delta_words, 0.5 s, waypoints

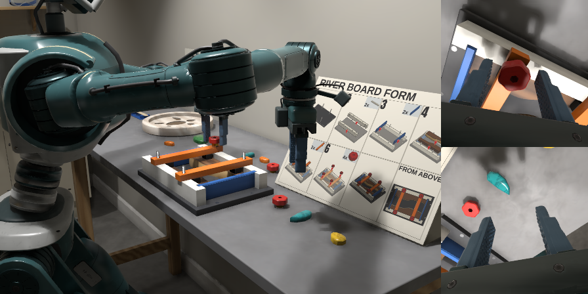R 150 314 917, 0 100 0, 4 0 -100, 50. L -24 363 1268, 0 100 0, 72 0 -69, 52. Base. Camera 456, -1 29 96, 100 2 0

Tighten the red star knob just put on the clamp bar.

R right 0 L right 1 ccw 35 B500500500
